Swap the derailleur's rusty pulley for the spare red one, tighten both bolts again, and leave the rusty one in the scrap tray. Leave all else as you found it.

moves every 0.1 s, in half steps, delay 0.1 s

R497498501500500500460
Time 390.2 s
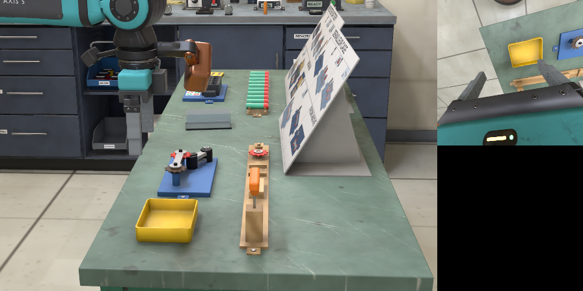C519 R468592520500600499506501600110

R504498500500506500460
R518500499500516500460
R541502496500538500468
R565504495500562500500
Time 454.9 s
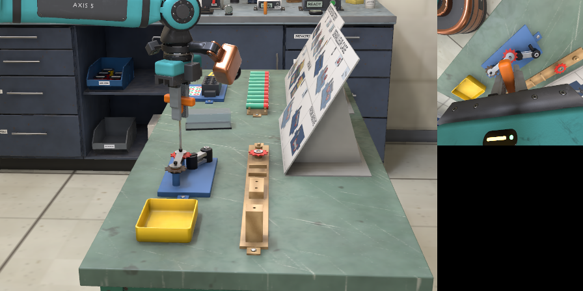C519 R479606599499600499534501594016

R498498499501370498500
R498498499501370498500
R498500499500370500500
R500500500502370501500
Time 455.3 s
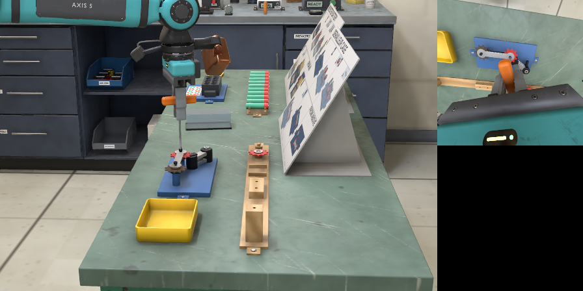C519 R478606600500600499454501589016

R498500499500368500500
R498500499500368500500
R498500499500368500500
R498500499500370500500
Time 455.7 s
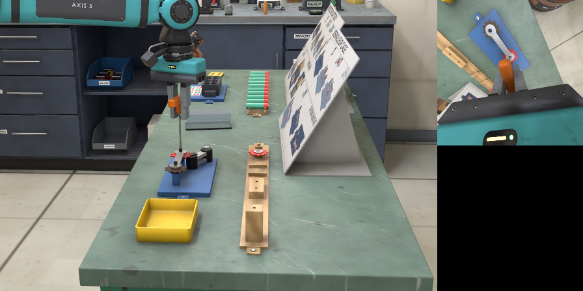C519 R478605600501600500403501525016

R498500499500370500500
R498500499500370500500
R498500499500370500500
R496500498500370500500
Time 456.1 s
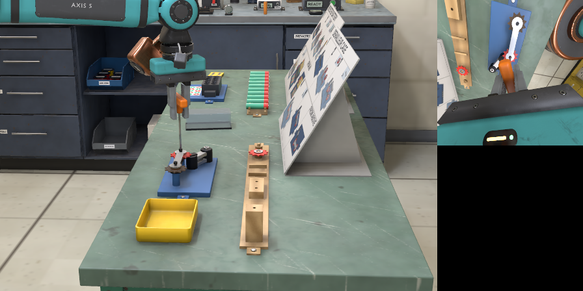C519 R477605600500600500416500446016

R496500498500368500500
R496500498500378500500
R498498499500428500500
R498494499500486500500
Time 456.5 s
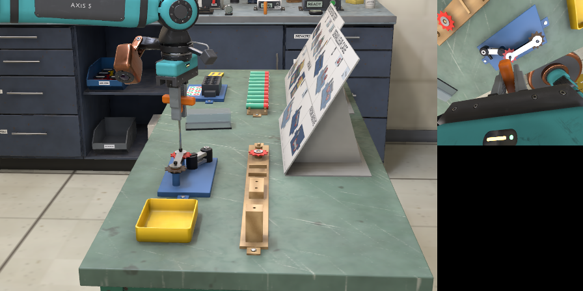C519 R477605600500600501473501404016

R498490499498528499500
R498486499500546500500
R498486499501574498500
R499490497501600498500
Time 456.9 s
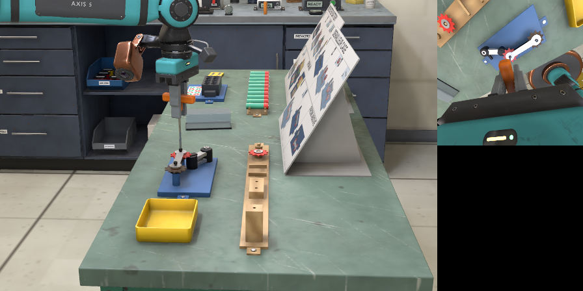C519 R477604600500600500449500414016

R499496497500618500500
R501498498502624501500
R501498498502624501500
R500496500501626498500
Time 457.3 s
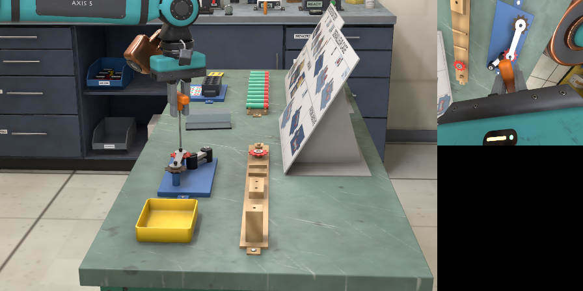C519 R478604600500600500404500473016

R498496499501624498500
R498496499501626498500
R499498497500624500500
R501498498500624500500
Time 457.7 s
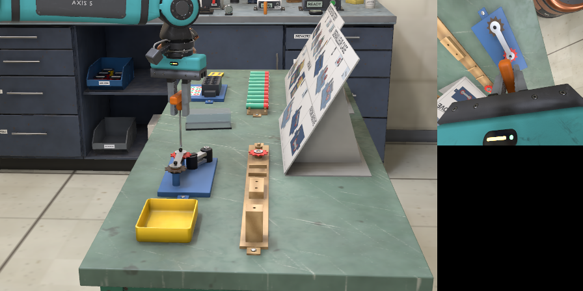C519 R478604600500600500413500550016

R501498498500624500500
R498498499501626498500
R496496498501626498500
R496496498498626499500
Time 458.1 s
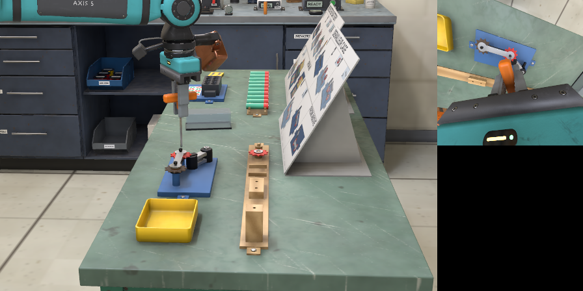C519 R479604600500600500475500597016

R497496497498624499500
R497498497500624500500
R496498498500624500500
R496498498500626500500
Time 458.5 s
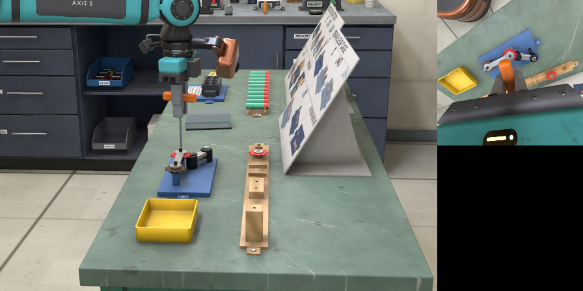C519 R479604599500600500551500586016

R498498499500626500500
R496498498500620500500
R496500498500594500500
R496504498500562500500
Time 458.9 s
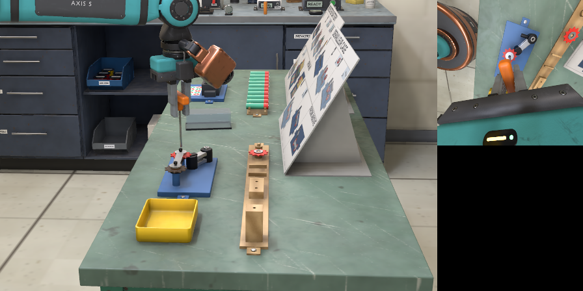C519 R478604599500600501596500529016

R497508497500530500500
R497510497
hold
R499502497498500499500
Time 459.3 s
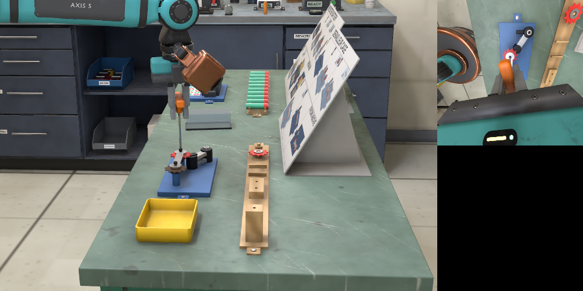C519 R478605599500600501599500516016

hold
hold
hold
R498502499498454499500
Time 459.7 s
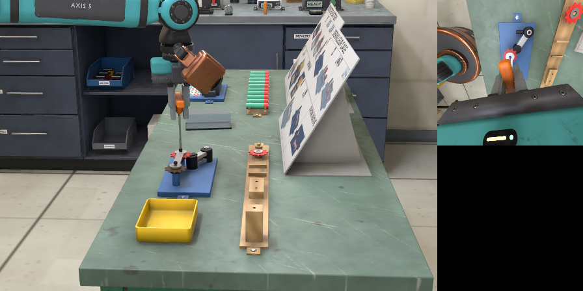C519 R478605599500600501599500516016

R500502500498408499500
R500502500498374499500
R498502499500370500500
R498500499500370500500
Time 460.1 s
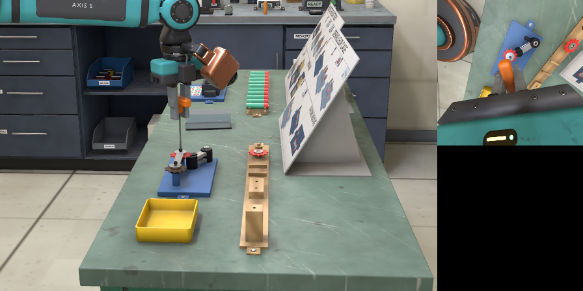C519 R478605599499600499569501572016

R498500499500370500500
R498500499500368500500
R498500499500368500500
R498500499500368500500
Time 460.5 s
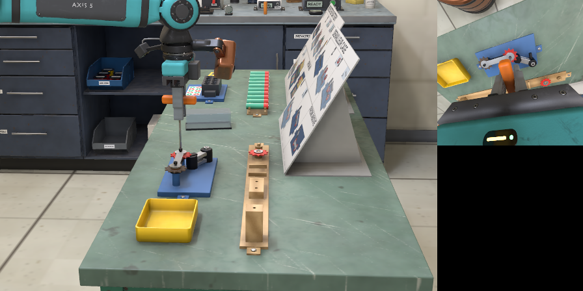C519 R479605600500600499494501600016

R499500502500368500500
R499500502502368501500
R500500500502368501500
R498500499502368501500
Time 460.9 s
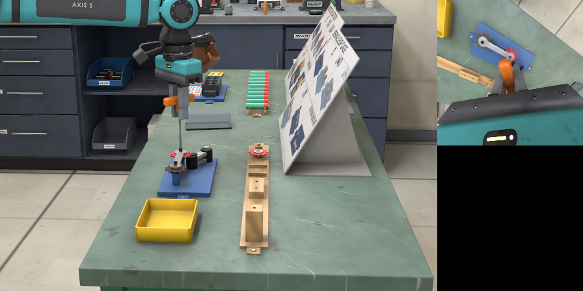C519 R478605600500600499423501564016

R498498499500368500500
R498498499500368500500
R498498499500370500500
R496498498500370500500
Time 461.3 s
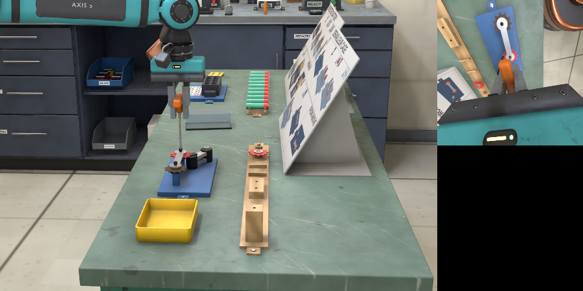C519 R478605600500600500401500487016

R496498498500368500500
R496498498500368500500
R498498499500378500500
R498494499500430500500
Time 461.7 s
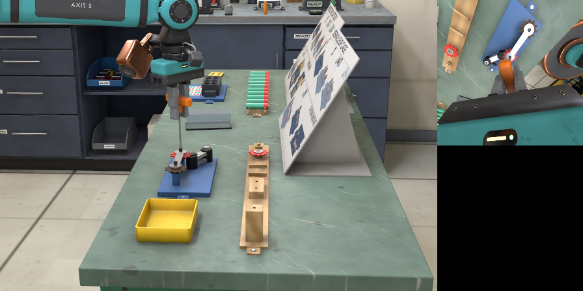C519 R477605600500600501441501419016

R498492499500486500500
R498488499500526500500
R498484499501534498500
R498488499501526498500
